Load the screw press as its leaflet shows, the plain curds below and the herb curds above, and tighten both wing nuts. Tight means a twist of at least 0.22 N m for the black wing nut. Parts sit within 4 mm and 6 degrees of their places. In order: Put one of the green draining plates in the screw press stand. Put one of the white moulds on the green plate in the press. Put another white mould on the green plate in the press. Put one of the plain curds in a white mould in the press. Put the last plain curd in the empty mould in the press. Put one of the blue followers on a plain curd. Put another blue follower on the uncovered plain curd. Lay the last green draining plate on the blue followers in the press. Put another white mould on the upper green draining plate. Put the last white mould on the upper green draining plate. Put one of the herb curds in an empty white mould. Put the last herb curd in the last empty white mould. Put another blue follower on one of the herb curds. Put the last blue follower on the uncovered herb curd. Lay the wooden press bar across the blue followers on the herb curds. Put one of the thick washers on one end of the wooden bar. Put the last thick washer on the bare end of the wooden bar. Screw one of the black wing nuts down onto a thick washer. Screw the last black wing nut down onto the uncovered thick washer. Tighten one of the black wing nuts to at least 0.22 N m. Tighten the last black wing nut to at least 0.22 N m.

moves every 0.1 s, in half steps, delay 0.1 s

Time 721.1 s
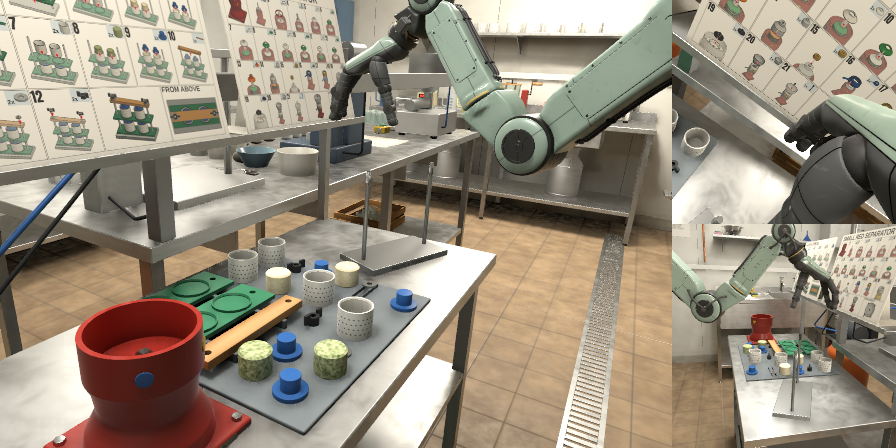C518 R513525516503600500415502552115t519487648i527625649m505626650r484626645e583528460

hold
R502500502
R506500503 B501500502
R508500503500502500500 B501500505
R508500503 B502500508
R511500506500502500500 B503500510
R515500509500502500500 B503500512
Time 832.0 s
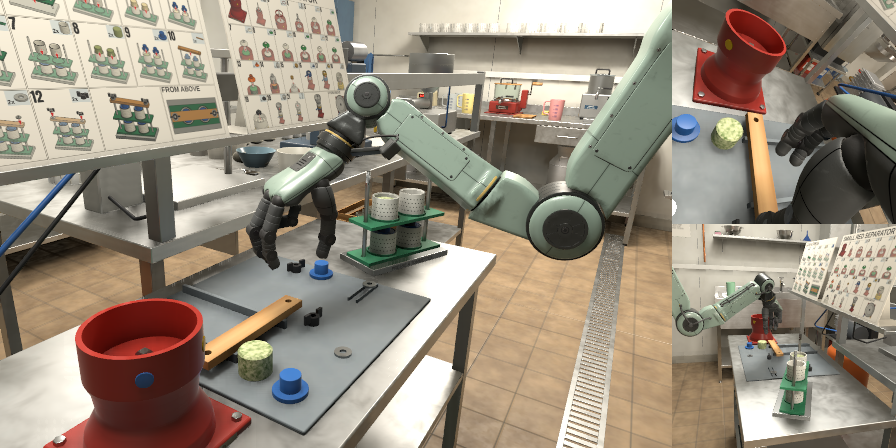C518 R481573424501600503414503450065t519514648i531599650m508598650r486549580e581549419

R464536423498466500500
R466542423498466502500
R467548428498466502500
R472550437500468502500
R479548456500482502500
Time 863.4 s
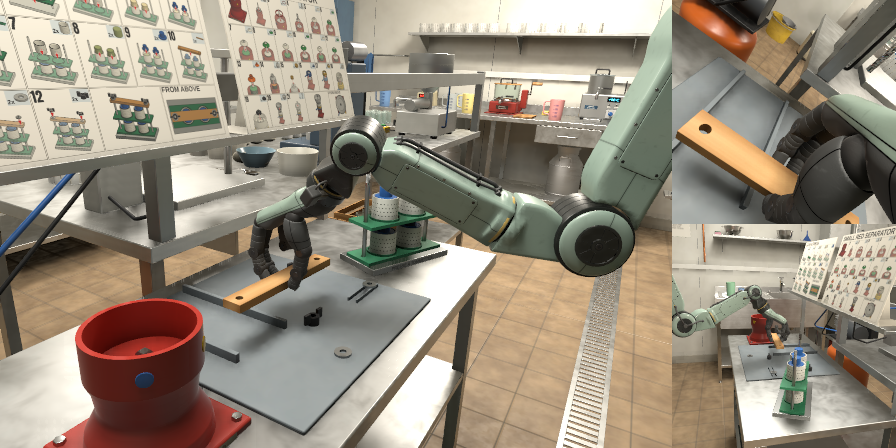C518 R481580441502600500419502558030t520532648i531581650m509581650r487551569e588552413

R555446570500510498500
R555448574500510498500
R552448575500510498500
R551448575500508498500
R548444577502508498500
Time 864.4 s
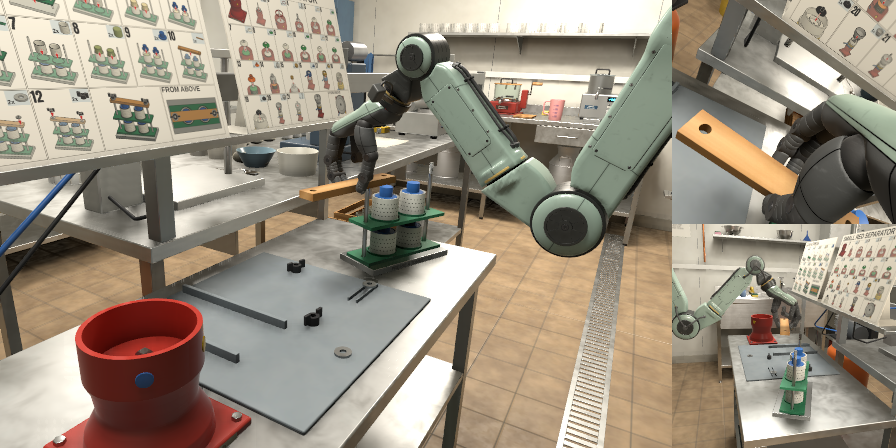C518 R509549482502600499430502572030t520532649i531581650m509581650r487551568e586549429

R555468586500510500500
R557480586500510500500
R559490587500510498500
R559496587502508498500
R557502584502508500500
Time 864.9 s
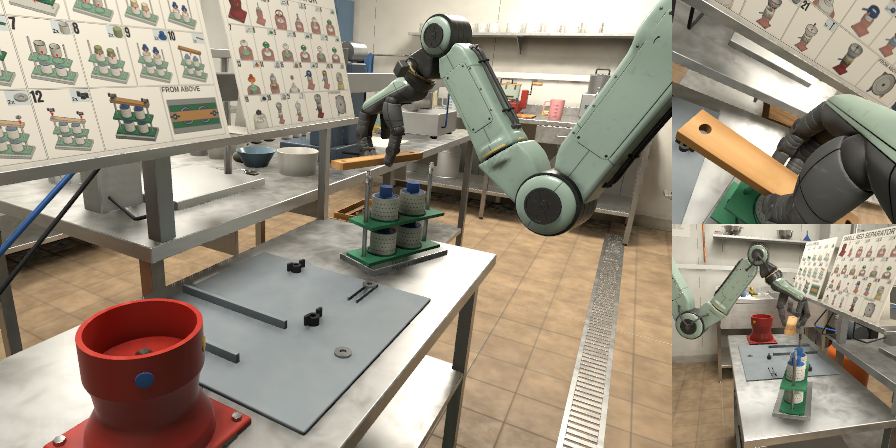C518 R527543508502600499438502578030t520532649i531581650m509581650r487551568e588546441

R554508578502508500500
R541512559502506498500
R526512539
R513508518
hold
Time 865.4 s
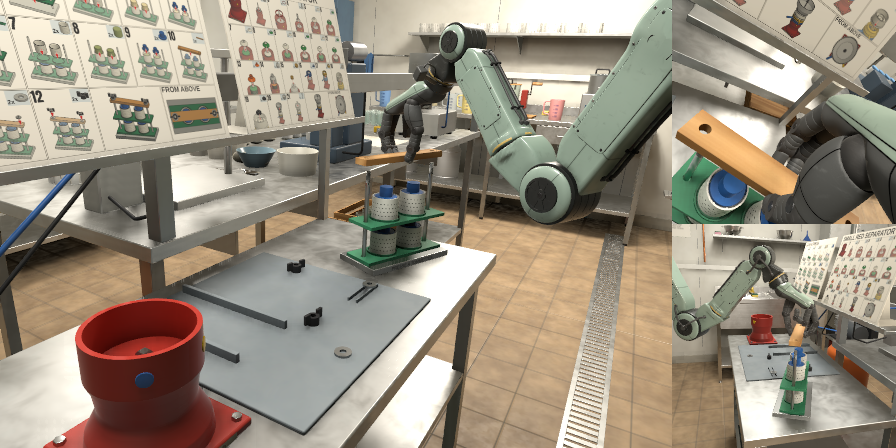C518 R537545522503600499441502581030t520532649i531581650m509581650r487551568e592545446

hold
hold
hold
R500500502498500502500
R502504502497498504500
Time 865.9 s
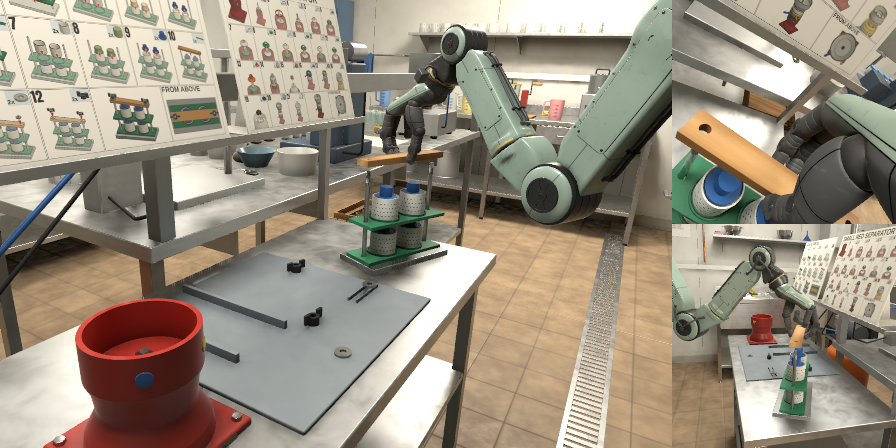C518 R537546523502600499441502581030t520532649i531581650m509581650r487551568e592545446

R502506502
R500508500
R500510500
R500510498
R500508500
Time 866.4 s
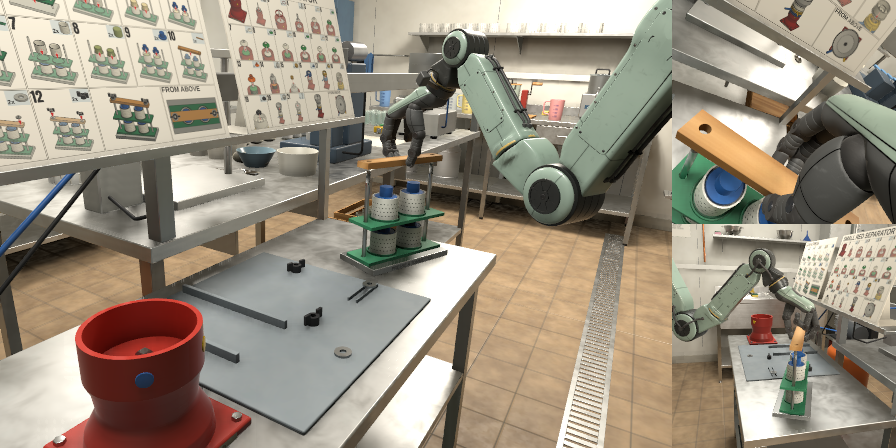C518 R537548523501600498440502580030t520532649i531581650m509581650r487551568e593546445

R500508500
R502510500
R500510500
R500506500
hold
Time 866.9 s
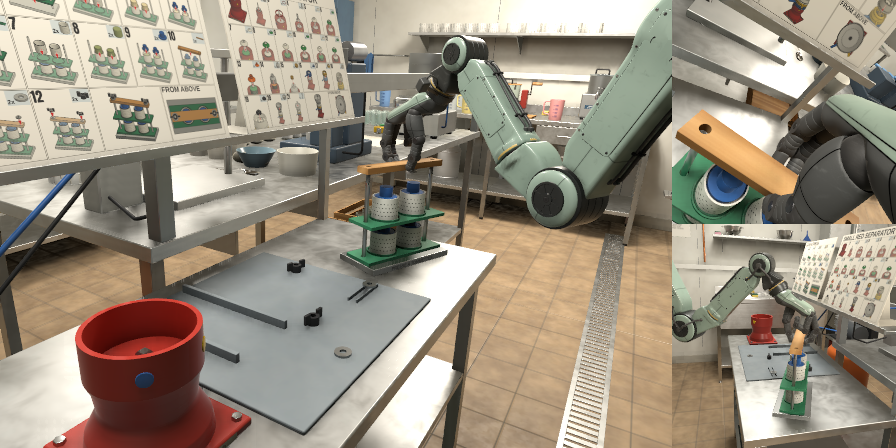C518 R537551523501600498440502580030t520532649i531581650m509581650r487551568e594547444

hold
hold
R500512498
R500526498
R500536500
R500538500
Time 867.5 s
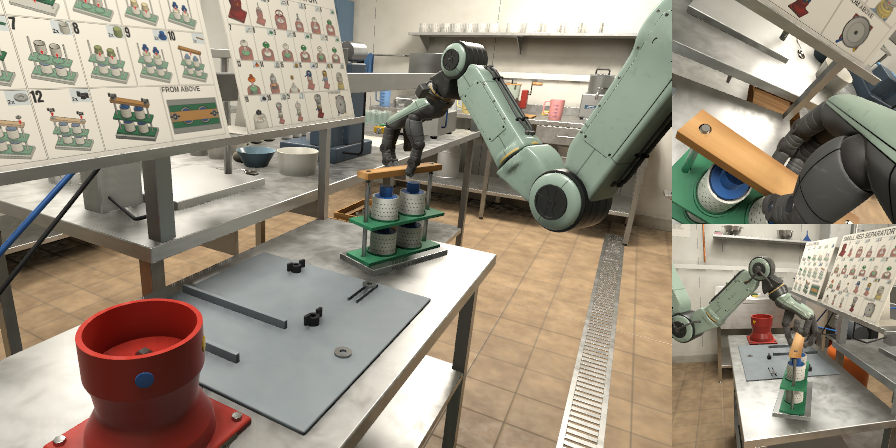C518 R537555523501600498440502580030t520532649i531581650m509581650r487551568e596548441

R500524500
R500506500
hold
hold
Rt501512497i499494499m499493498
R500496500t500501500i500499500m500499500
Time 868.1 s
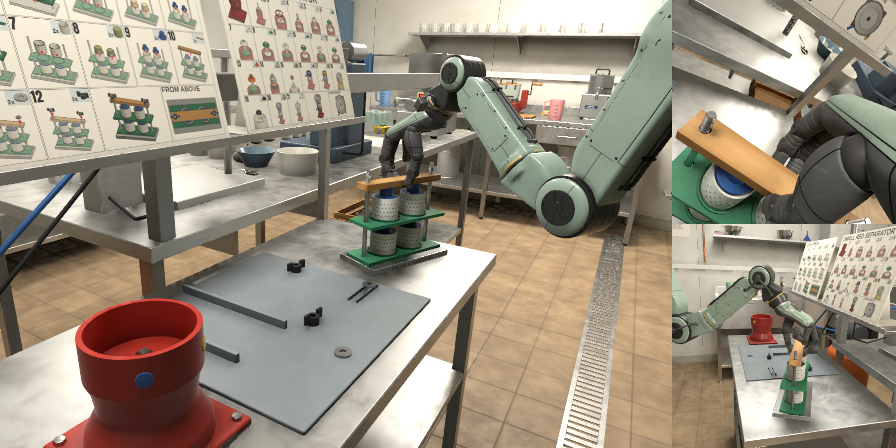C518 R537559523501600498440502580030t520532649i531581650m509581650r487551568e597549440

Rt500499500i500501500m500501500
hold
Rt500500499i500501500m500501500
Ri500501500m500501500
Rt500496500i500505500m500505500r500500501
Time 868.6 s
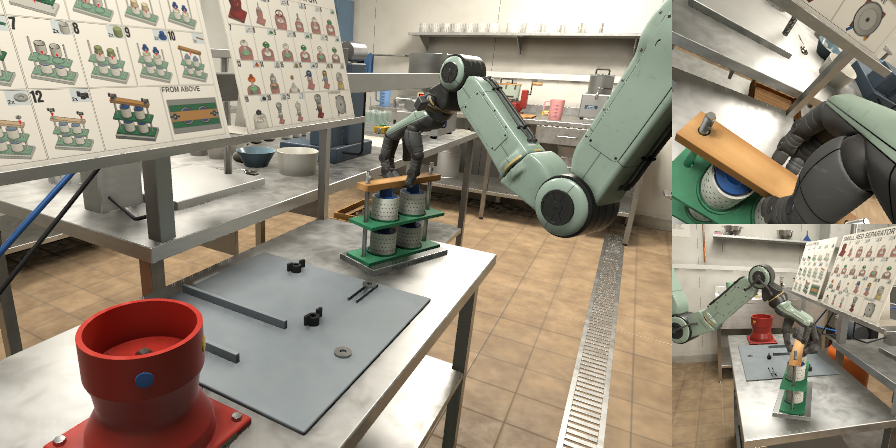C518 R537559523501600498440502580034t519529648i531583650m509583650r487551568e596548440

R500496500t500491500i500508500m500508500r500498505
R500482498m500506500r500499506
R500468498t500496500i500503500r500499507
R500464500r500499506
R500468500r500499505
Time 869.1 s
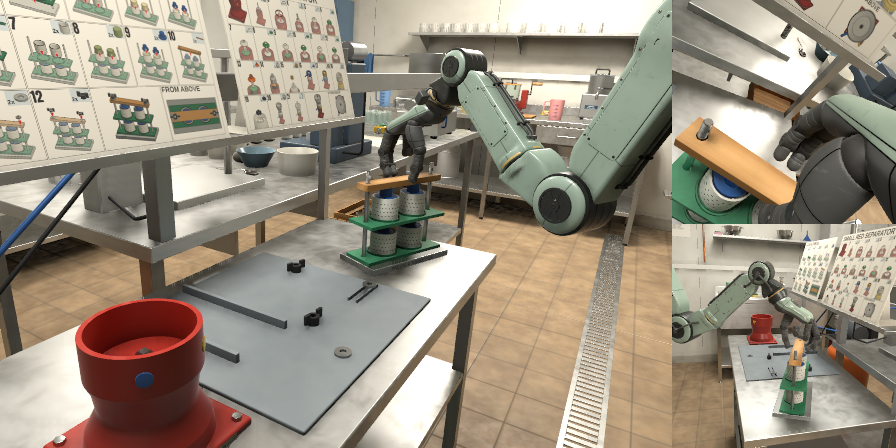C518 R537553523501600499440502580050t519521648i531591650m509590650r487549576e595547442

R500482500
R500494500
Rr500500501
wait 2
Rt500496501i499505501m499495498
Rt500486502i496516502m498479485
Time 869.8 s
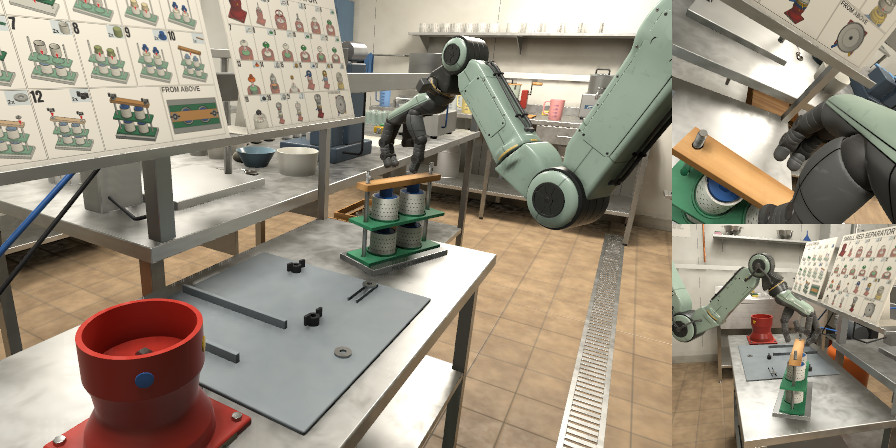C518 R537550523501600498440502580052t519519649i530594651m508587648r487548580e594547444

Rt500475501i493525501m498465462
Rt501474499i492523498m500471451
Rt501480497i493517496m501486459
Rt500490498m501497483
Rm501499493
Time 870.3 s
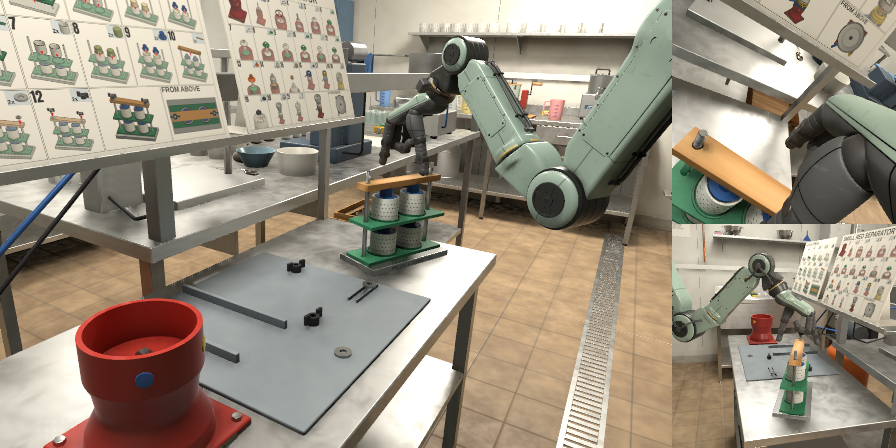C518 R537550523501600498440502580080t520488648i520623649m508553593r487548580e594547444

Rm500500496
R498496498t500502501i499498501
R496482485t500505501i499494501
R491468466t500509501i500492501
R480474436t500511501i500491501
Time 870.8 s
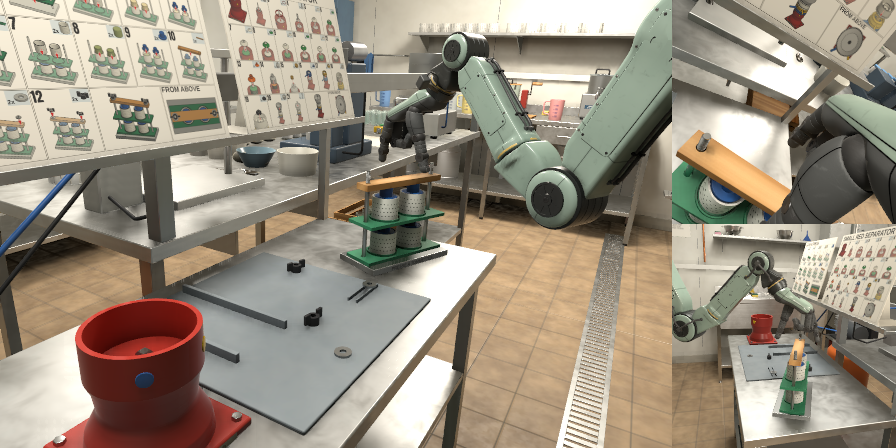C518 R536547519501600498440502580074t519492648i519618650m508553589r487548580e593546443

R472490412t500509500i500490500
R469508402t500506500i500490500
R472526400500498498500t500503498i500490500
R473540406t500503498i500490494
R474550411t500506500i501489489
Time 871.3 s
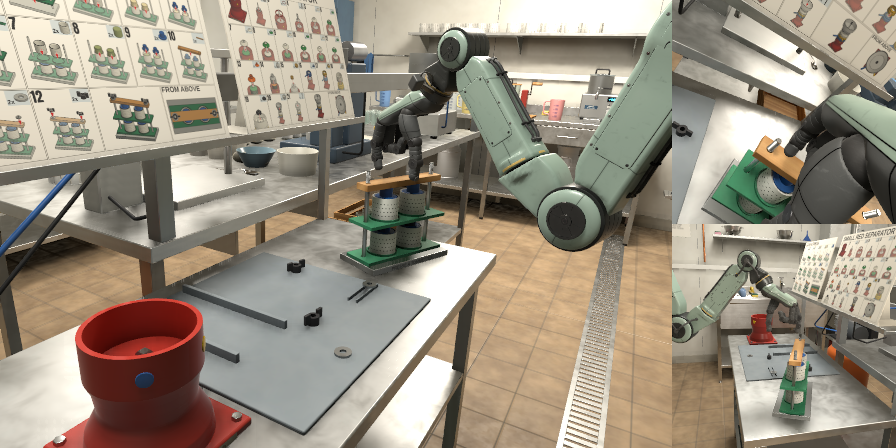C518 R528550493502600500440501580054t520503649i520601649m508553589r487548580e595552427

R476556413t500508499i502490484
R476558413498498500500t500509495i502491486
R475558415t501510487i501497492
R475560417t502511482i501497497
R473556417t502510486i501497500
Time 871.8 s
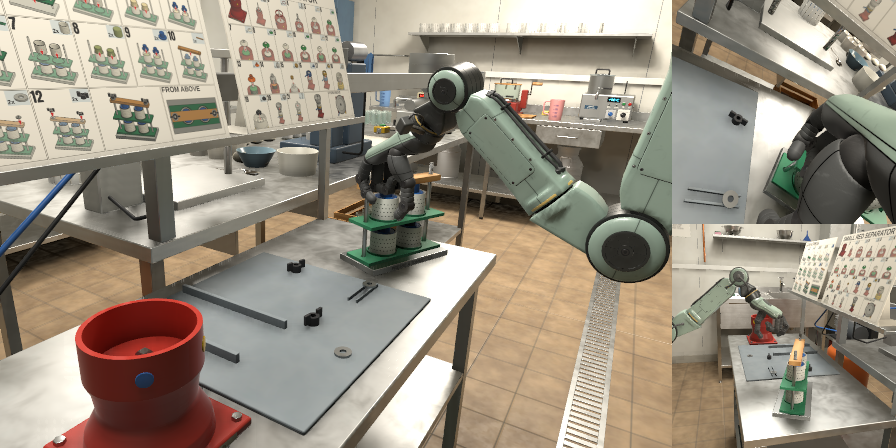C518 R520568467502600499439502580030t522521633i522588630m508553589r487548580e606555412

R471552414t500504497i500499500
R470548410500498500500t499502502i500495499m500500499r500500499
R472546410t500498499i500499500m500499500r499500500
R472546408t501502496r500500501
R472550410498498502500t501503496m500500501r500500501
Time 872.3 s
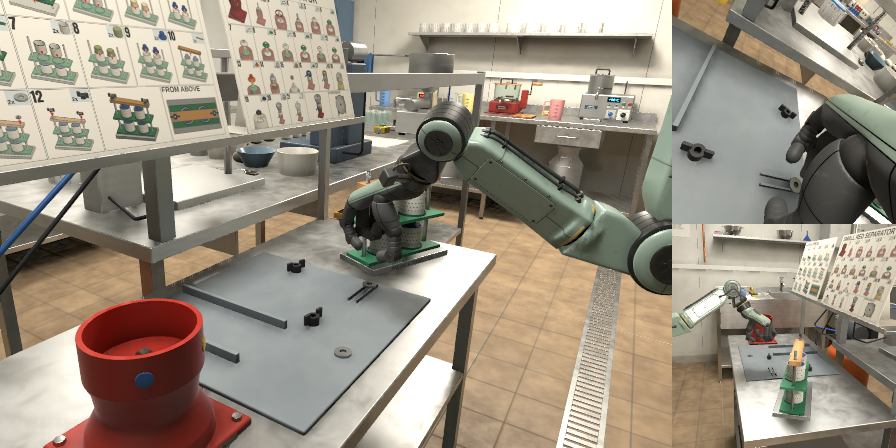C518 R512582442503600500439502579025t522524629i523585630m508552589r486548580e613556407

R474554413
R473558415t500502500
R475562419498498500500
R477562429
R484556451
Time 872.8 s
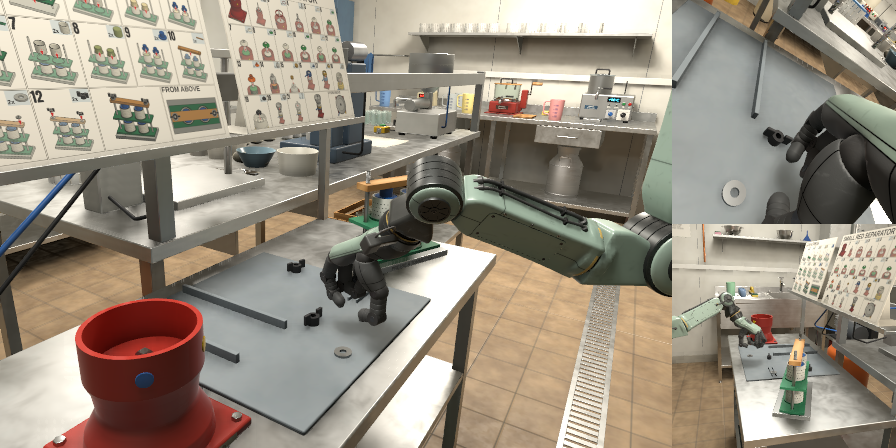C518 R505598420503600500438502578023t522527629i523585630m508552590r486548580e612556407

R490544472
R498524489
hold
R500500500
hold
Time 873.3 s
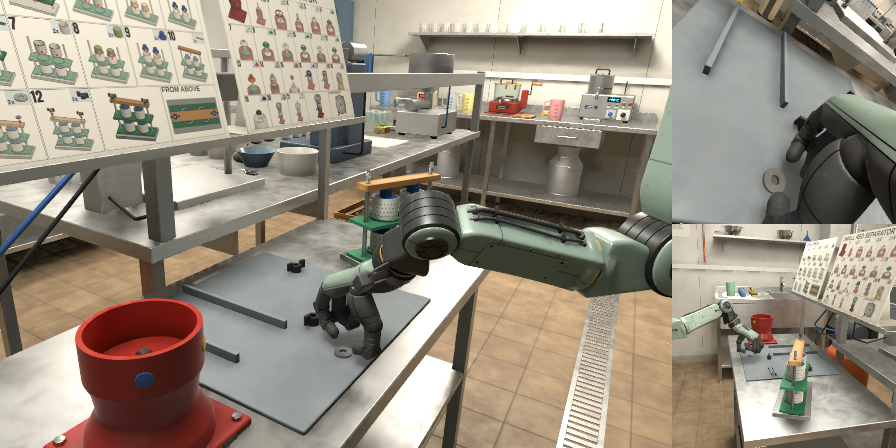C518 R505603417503600499438502578023t522527629i523585630m508552590r486548580e612556406

hold
R500502500
R498504500
R498506500
R498506502
R500506502
R500508500
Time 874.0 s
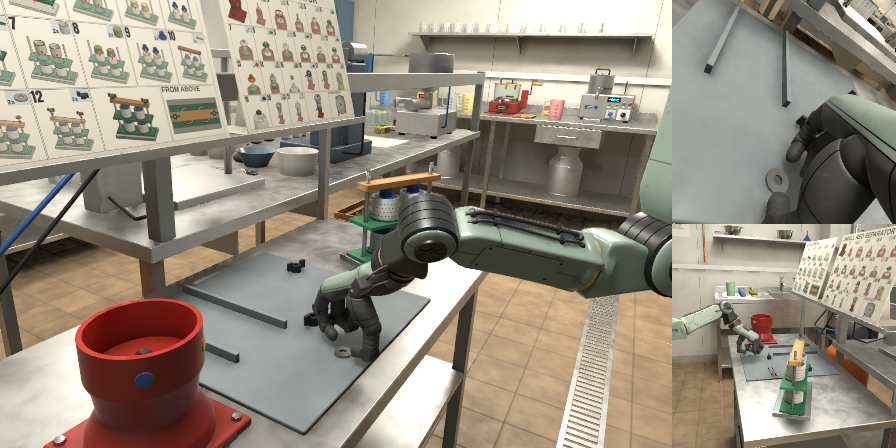C518 R504604418503600499438502578023t522527629i523585630m508552590r486548580e612556406

R500510500
R500510500
R500510500
R500510500
hold
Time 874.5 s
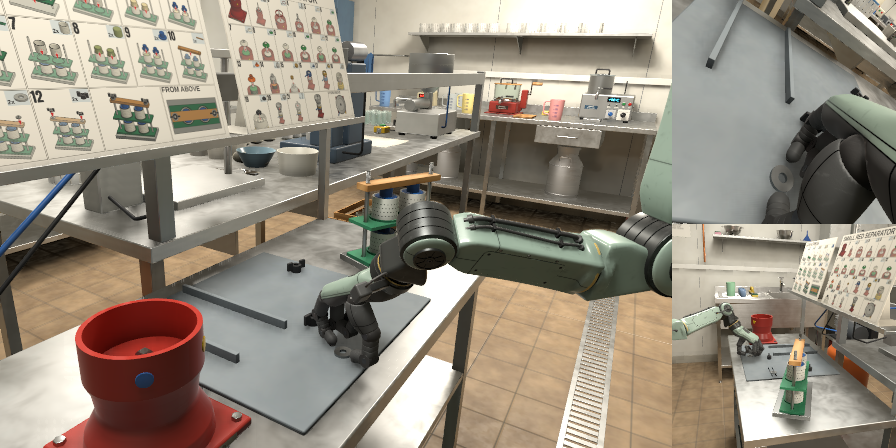C518 R504607418502600499438502578022t522527629i523585630m508552590r486548580e612556406

R500498500
hold
R500500500
hold
hold
hold
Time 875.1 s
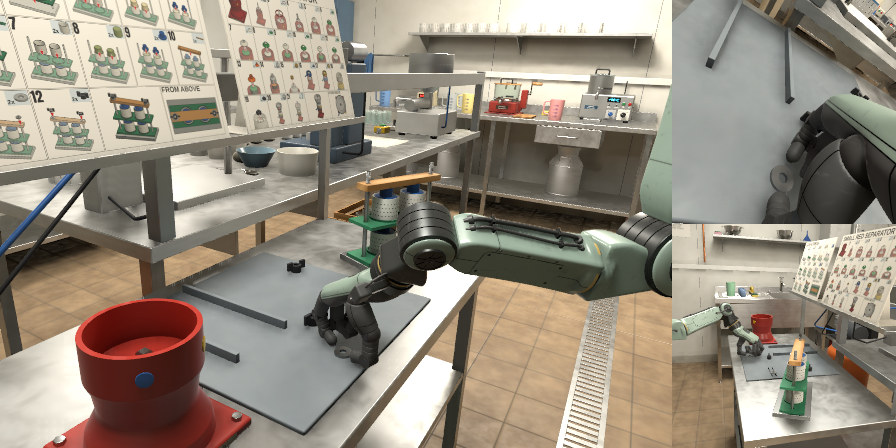C518 R504607418502600499438502578023t522527629i523586630m508552590r486548580e612556406

Rt500503500i500497500
Rt500505500i500495500
hold
Ri501495500
Ri501495500
Rt500501500i501495500
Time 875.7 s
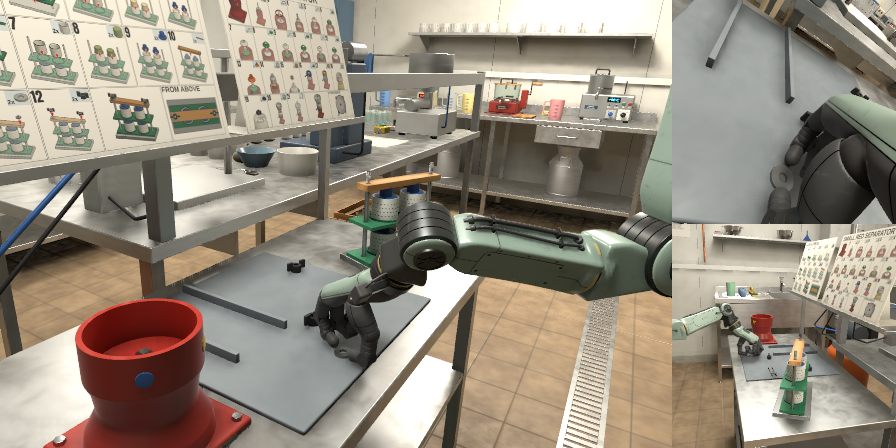C518 R504607418503600499438502578013t522532629i524578630m508552590r486548580e612556406

Rt500503500i500495500
Rt500504500i500495500
Rt500504500i499500500
Rt500500499i500499499r500500499
R500502500t500502498i500497498m500500498r500500498
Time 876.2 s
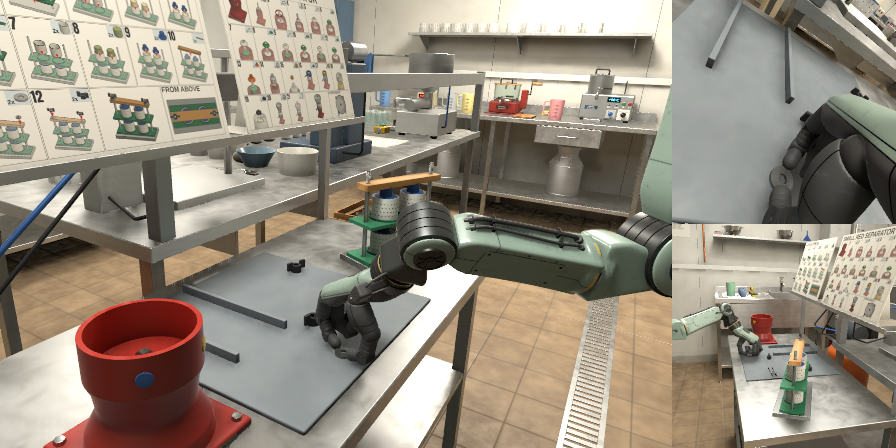C518 R504607418502600499438502578010t522535629i524575630m508552590r486548580e612556406

Ri501496498m500499496r500500496
Rt501503499
R500502500i501496499m500500496r500500496
Rm500500496r500500497
Rm500500496r500500497
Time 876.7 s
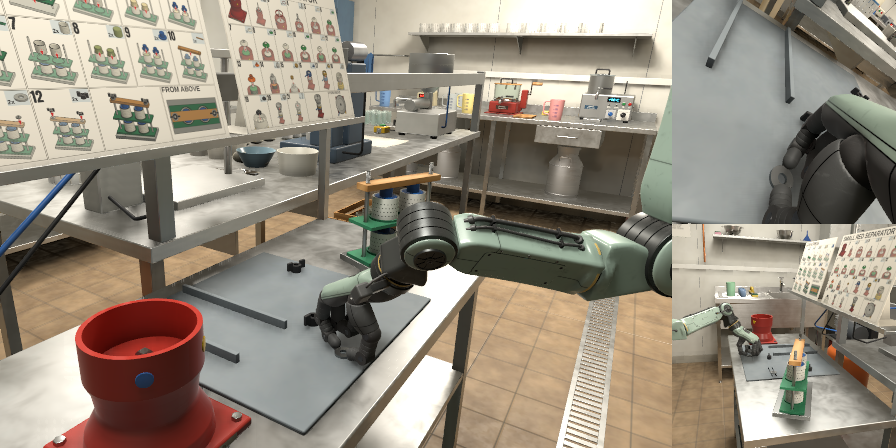C518 R504607418502600499438502578009t523535629i524575630m508552583r486548574e612556406

Ri500496499m500500496r500501497
hold
Rm500501497r500501497
hold
hold
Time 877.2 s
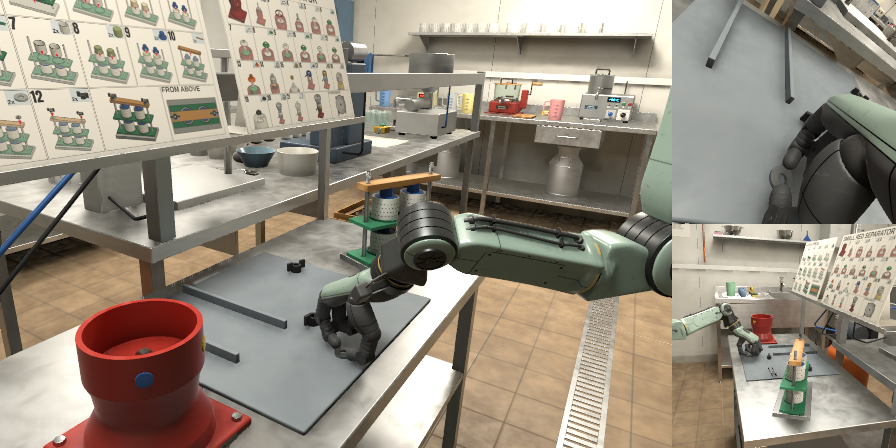C518 R504607418502600499438502578010t522535629i524575630m508553579r486550570e612556406

R500484500m500501499r500501499
R503466507
R512446528
R522436552
R531436570
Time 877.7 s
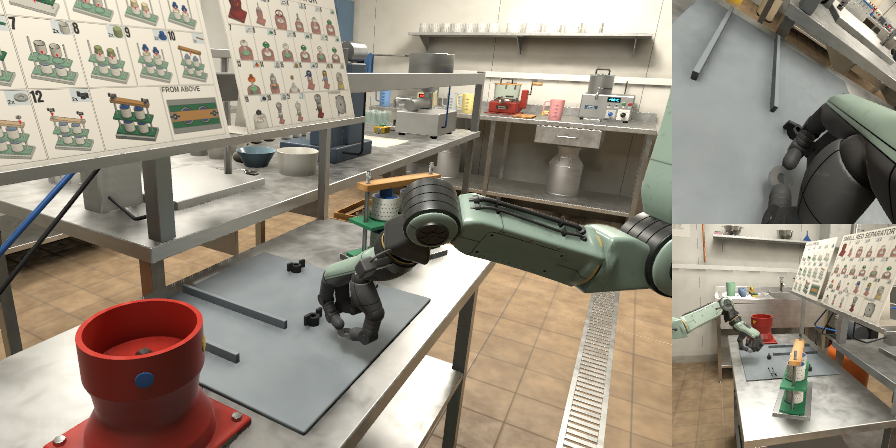C518 R508594426502600499438502578010t523535629i524575631m508554578r486551569e613556407

R536440579
R535444583500502500500
R537450583
R538454587502502498500
R540456590
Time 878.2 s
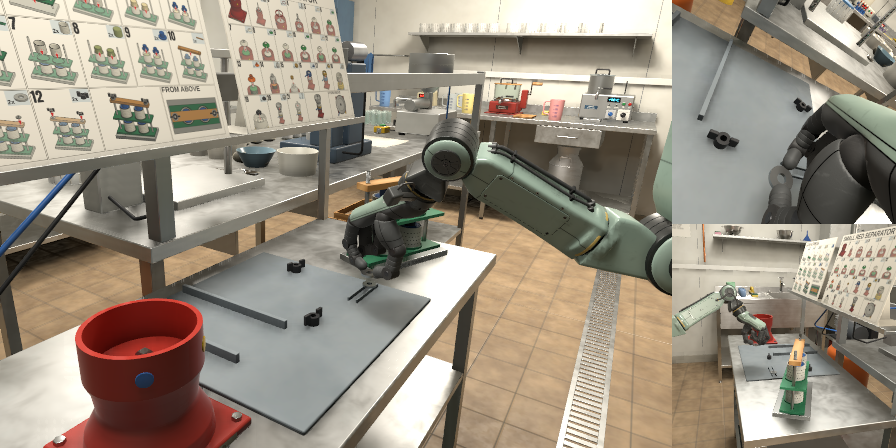C518 R517581447502600498438503579010t523535629i524575631m508554578r486551569e617556407

R540458592
R538460591
R538458591502502498500
R538454591
R538452589
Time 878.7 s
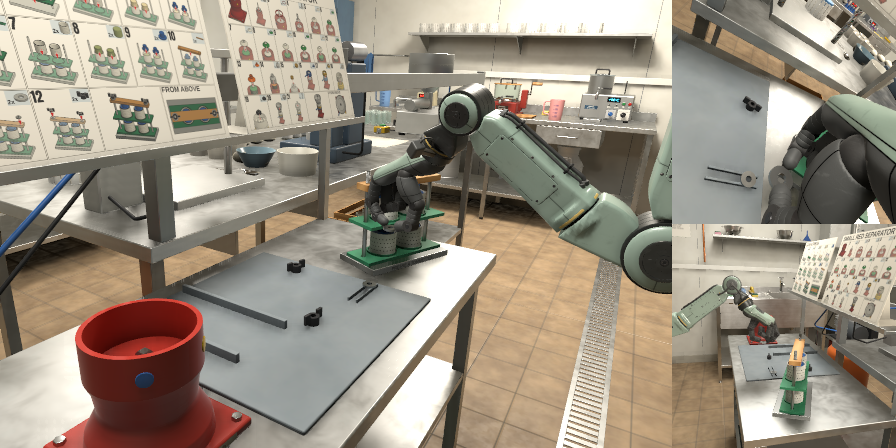C518 R528569472502600499439502579010t523535629i524575631m508554578r486551569e611556410

R536450587500502500500
R537448585
R539448585502502498500
R538450587
R538452589
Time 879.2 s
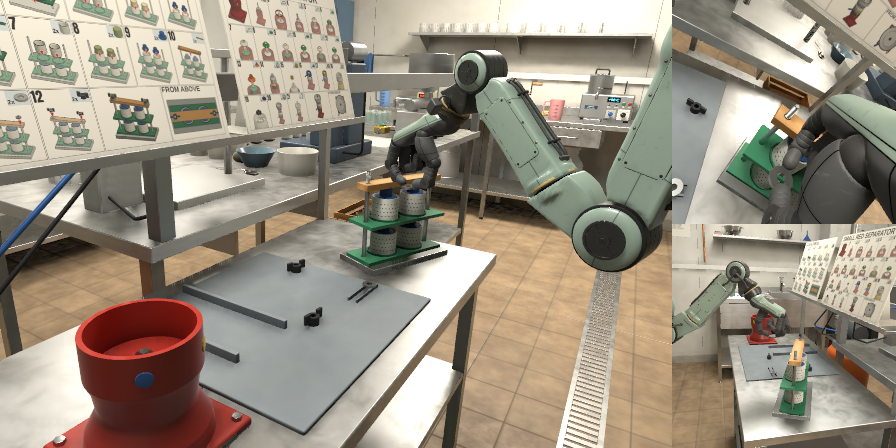C518 R539554497502600499440502580010t523535629i524575631m508554578r486551569e602553425

R538458589500502498500
R540464592t499502498i501496498
R541472594
R543482596502502500500
R543496594
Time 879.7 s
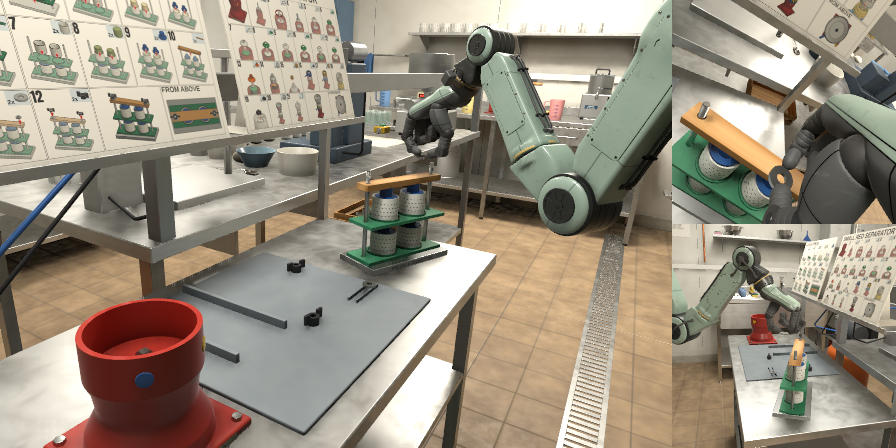C518 R552546526503600499441503580010t523535629i524575631m508554578r486551569e599547445

R538508587
R528524563
R517532535
R506522513502502500500
hold
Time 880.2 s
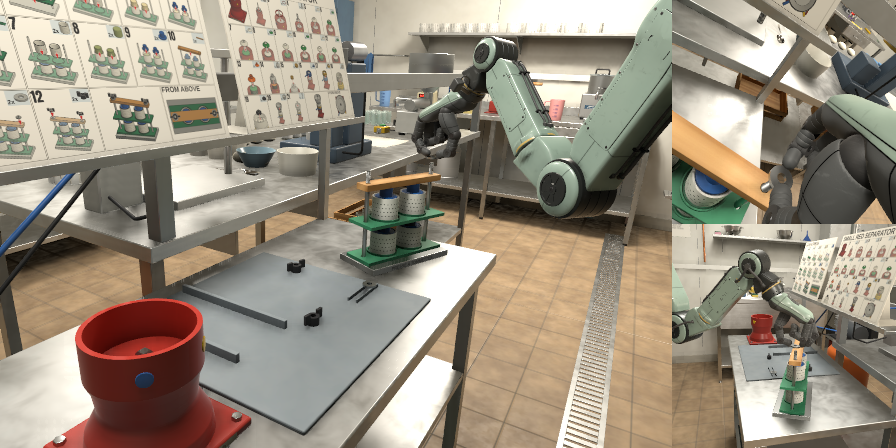C518 R558551538503600498441503581010t522535629i524575631m508554578r486551569e601545451

Rt499501499
Ri500497499m500499501r500500501
Rm500499502r500499502
R500502500m500499503r500499503
R500504502
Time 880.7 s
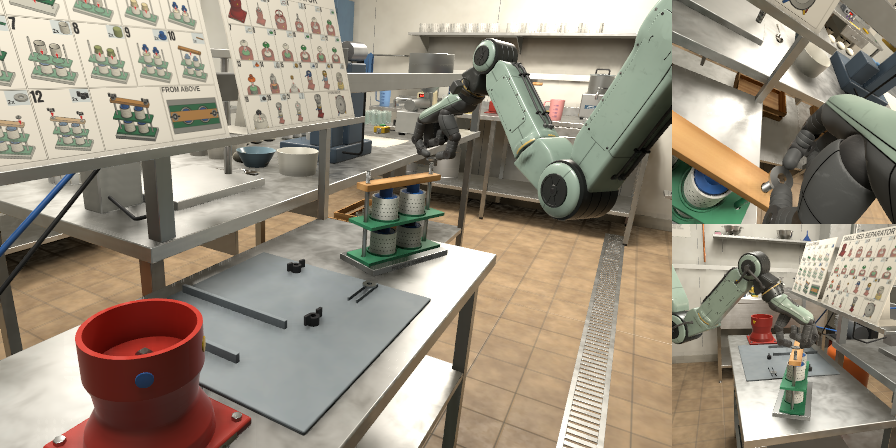C518 R558551538503600499441502581009t522535629i524575631m508553580r486550572e601545451

R500506502
R500508502
R500510500
R500510500
R500510500
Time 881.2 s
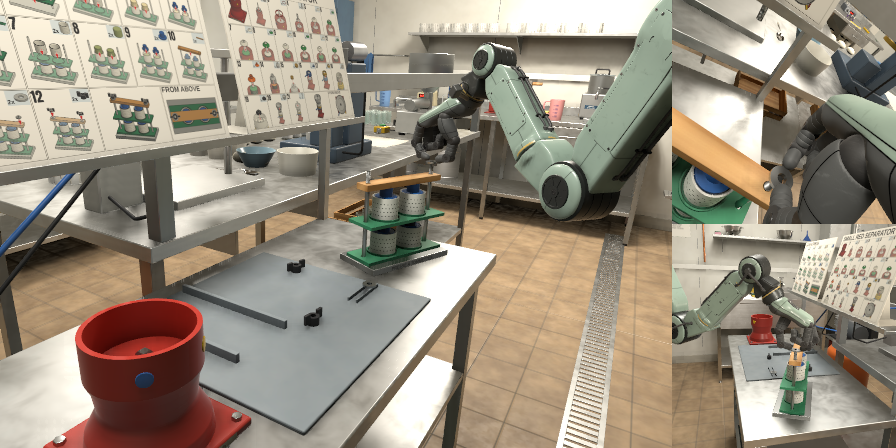C518 R558554538503600499441502581009t522535629i524575631m508553581r486550572e602545450

R500510500
R500510500
R500510500
R500510500
R500510498
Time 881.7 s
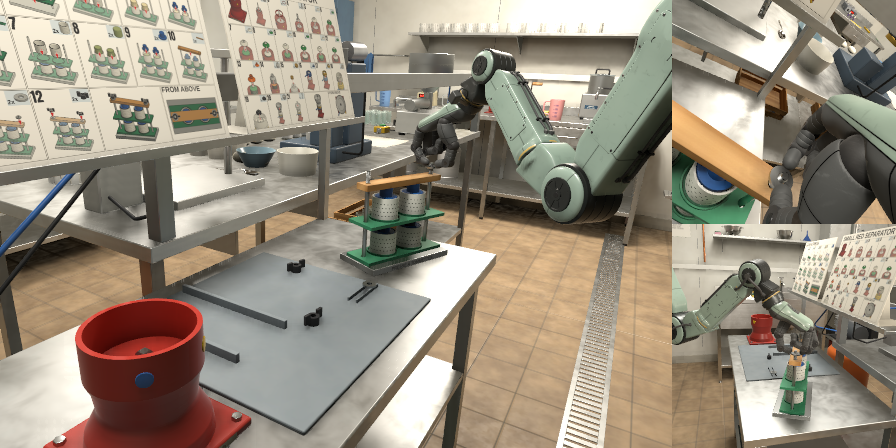C518 R558557538503600499441502581009t522535629i524575631m508553581r486550572e602546448

R500510498
R500510500
R500510500
R500510500
hold
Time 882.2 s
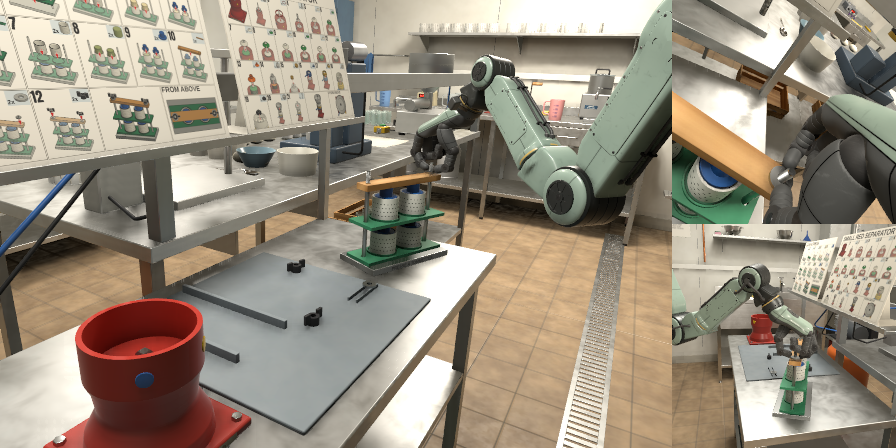C518 R558559538503600499441502581009t522535629i524575631m508553581r486550572e603547447

hold
hold
R500500500500498500500t500500499i500498499
Rt501500500i500499500
Rt500499500i500501500
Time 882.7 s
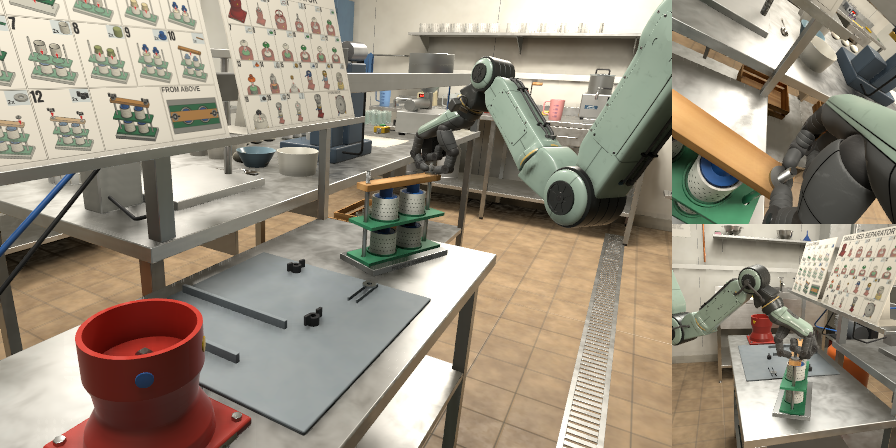C518 R558559538503600499441502580010t522535628i524575631m508553581r486550572e603547447

hold
Rt500498500i500502500
Rt500496500i499506500m500500504r500499503
Rt500493500i499509499m500500506r500499505
R498496500t500499500i500502499m500500506r500499505
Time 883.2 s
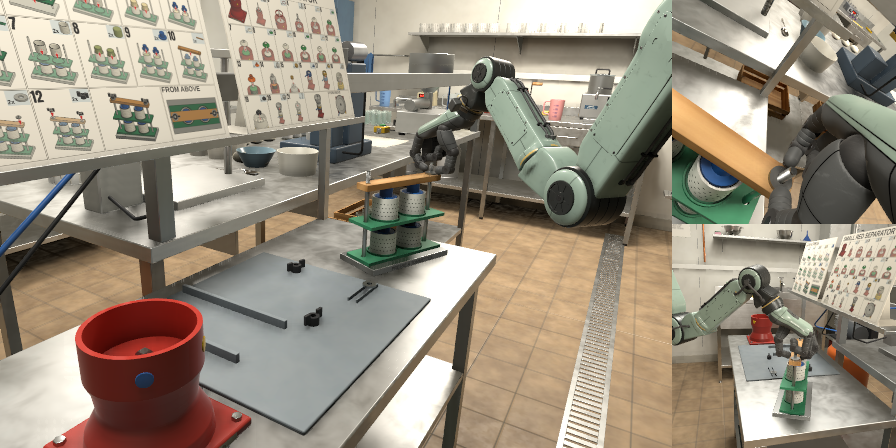C518 R558559538503600499441502580019t522529628i523582630m508552586r486549576e603547447

R497476495t500498500i500502500m500500504r500500504
R494458489500498500500t500497500i500503500
R481458465500496500500t500497500i499504500m500500502
R470470438500494500500t500499500r500500501
R465488417500492500500
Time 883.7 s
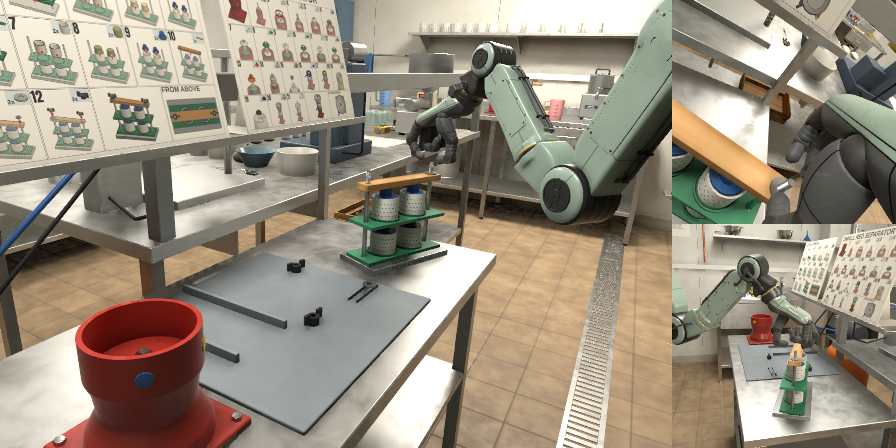C518 R552551528502600500438502578023t522527628i522585630m508552590r486549579e601547446

R463506405498490500500
R465522403498490500500
R469536408498490500500
R471548414498490500500
R469554418498490500500
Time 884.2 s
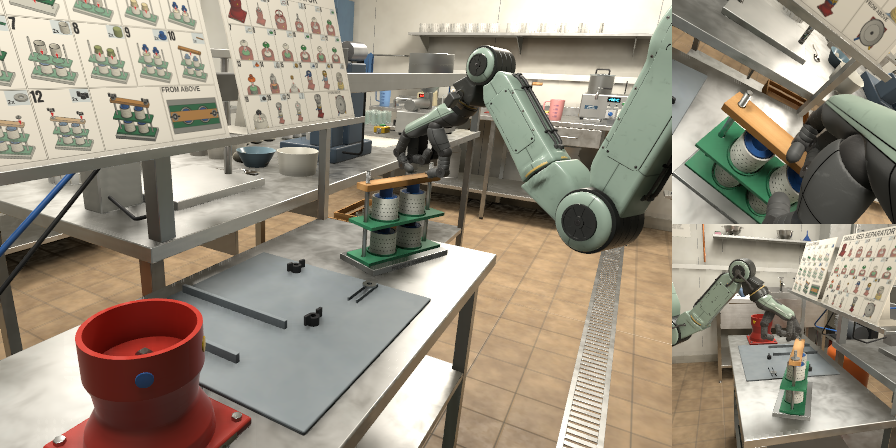C518 R544558505503600500431502573022t522527628i522585630m508552590r486549580e603553428

R464558423500490500500
R456564432500490502500
R451572441498490502500
R450576449498490502500
R449578455500490502500
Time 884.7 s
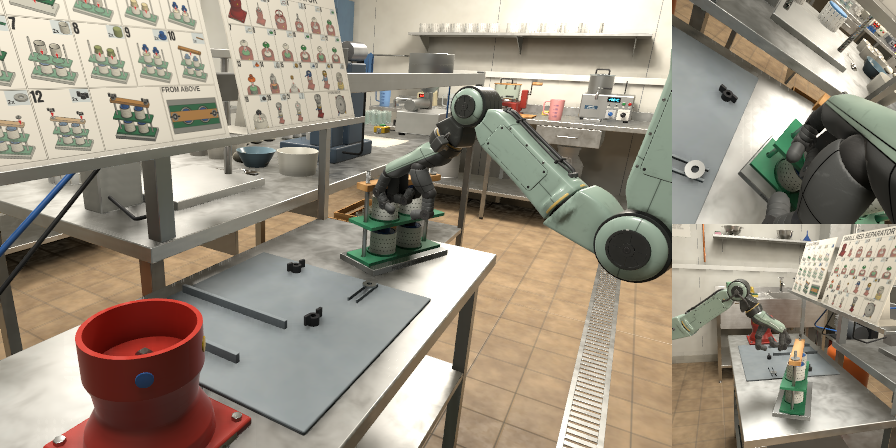C518 R532577487503600499425503566022t522527628i522585630m508552590r486549580e610556413

R450582459500490502500
R454582462500490502500
R459578463500492502500
R472566473500496502500
R482548485502498502500
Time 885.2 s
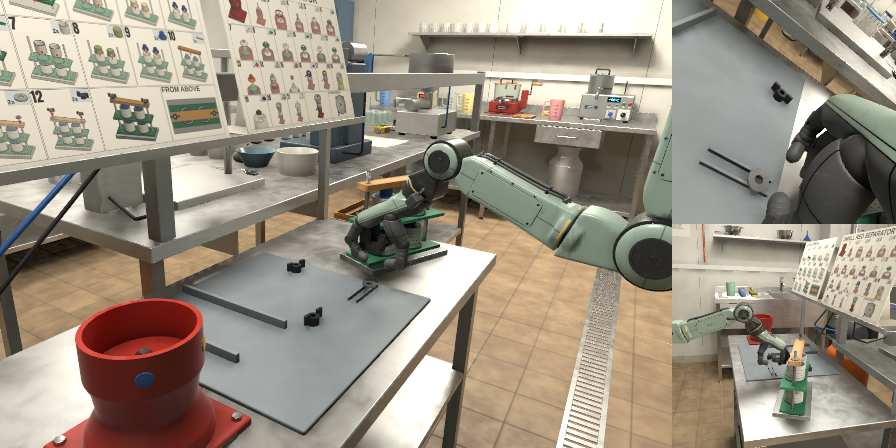C518 R520598476504600499420503560022t522527628i522585630m508552590r486549580e613556409

R491526492
hold
hold
hold
R499508504
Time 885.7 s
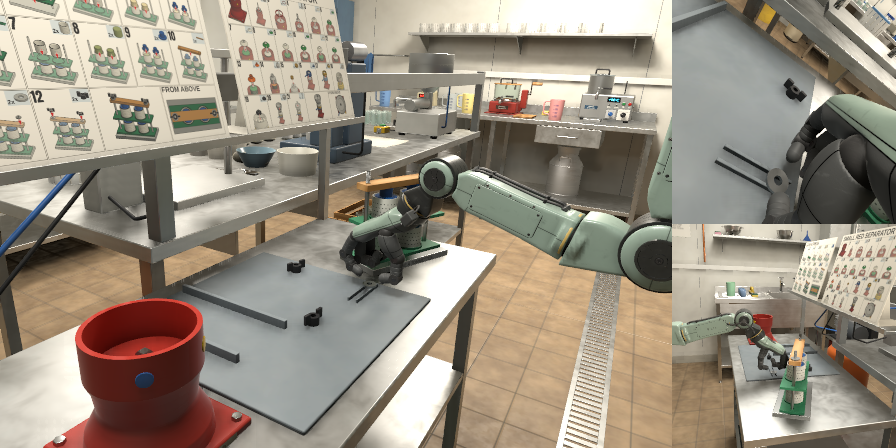C518 R519601476503600500420502559022t522527628i522585630m508552590r486549580e614556409

R499516506t500502500i500498500
R499516504t500505500i500495500
R500514502t500508500i501492500
R500510500t500510500i501490500
Rt500508500i501489500
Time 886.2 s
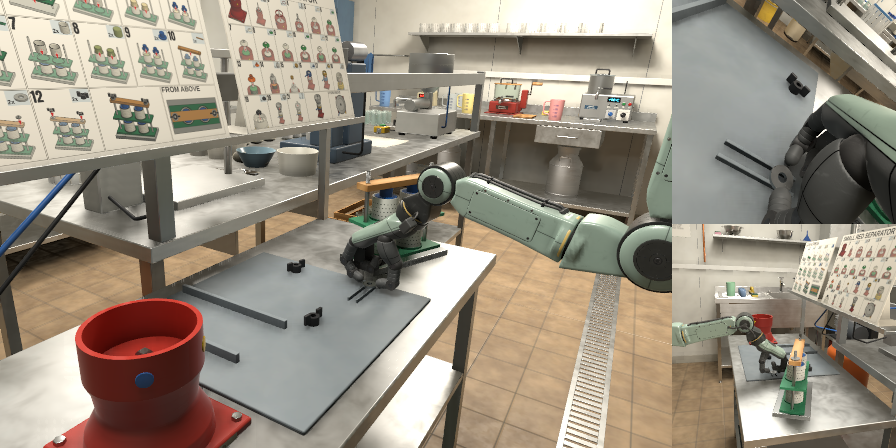C518 R518605476503600500420502559009t522536629i523576631m508552590r486549580e614556409

Rt500506500i500495500
Rt500495499i500499499m500500499r500500499
Rt501497498i501497497m500500496r500500496
hold
Rt501503499i501496499m500500496r500500496
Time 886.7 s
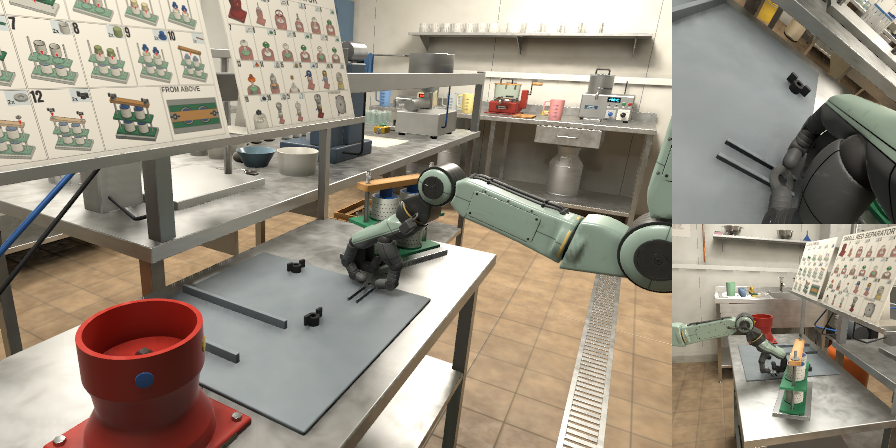C518 R518605476503600500420502559011t523533628i524574629m508552586r486549576e614556409

Rt500503500i500497500m500500496r500500497
R500496500m500500496r500500497
R500484500m500500496r500501497
R500462502m500500496r500501497
R503434507t500503498i501495498r500501497
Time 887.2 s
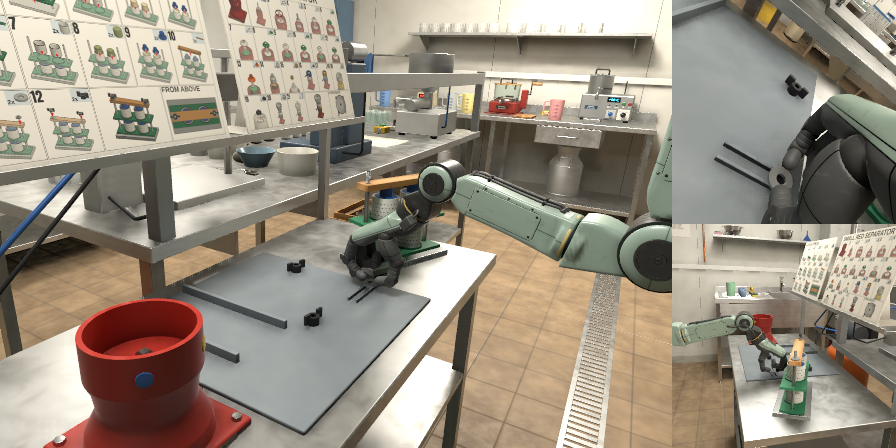C518 R519599477503600500420502559010t523534629i524574631m508552580r486550571e613556409

R504412511m500501498r500501498
R505400519498502500500
R506396525
R505396531500502498500
R502396537500502498500
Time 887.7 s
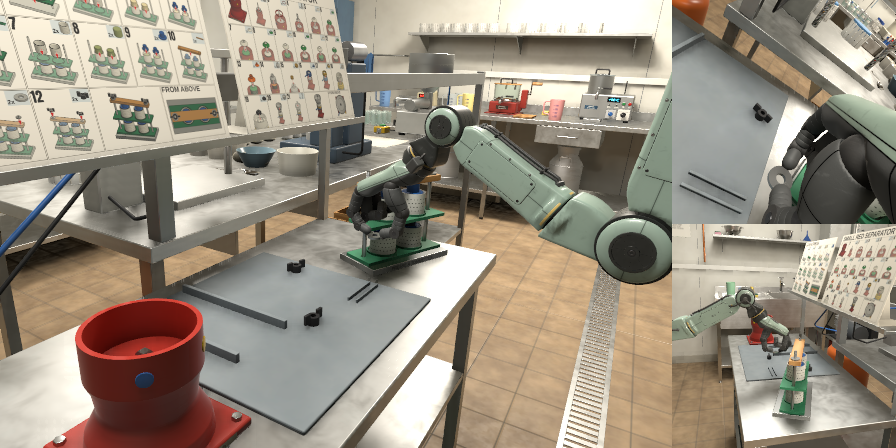C518 R520574482502600500421501561010t523535629i524574631m508553578r486551570e606555416

R500396538498502500500
R499400544
R495412558500502498500
R490426571
R487456579498502498500
